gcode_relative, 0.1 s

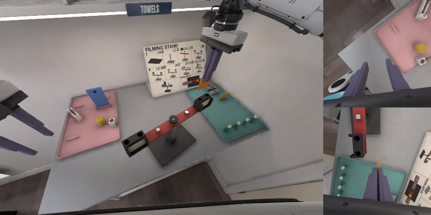R 528 -209 1105, 0 0 -100, 92 39 0, 2. L 300 340 1056, 0 0 -100, 98 -19 0, 45. Base. Head -3 48. Camera 149 -4 1350, 67 -3 -74, -5 -100 0

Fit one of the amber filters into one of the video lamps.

T1 G91 G1 X-10.6 Y13.8 Z3.5 A0.0 B-0.1 C0.4 S3.3
